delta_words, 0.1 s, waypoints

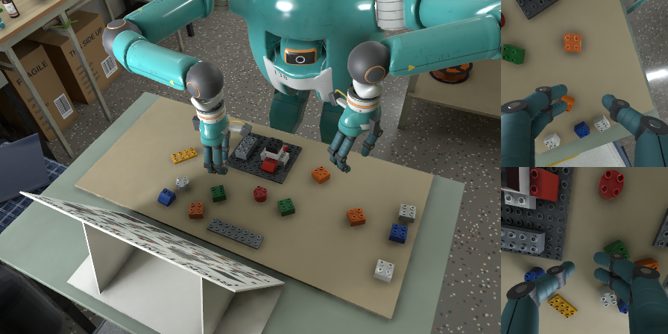R -126 711 654, 0 100 1, -23 1 -97, 23, tips 0 -21 145, 12 20 146, -12 20 146. L 167 657 596, 0 100 0, 84 0 54, 44, tips 0 31 146, 12 -30 147, -12 -30 147. Base. Camera 784, -6 75 66, 100 8 0

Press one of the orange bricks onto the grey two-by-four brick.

R left 24 down 1 near 39 tipnear 1 ccw 7 open 20t500490500i500511500m500510500 L left 1 down 1 tipaway 0 close 1t500500500i500500500m500500500 B500500500
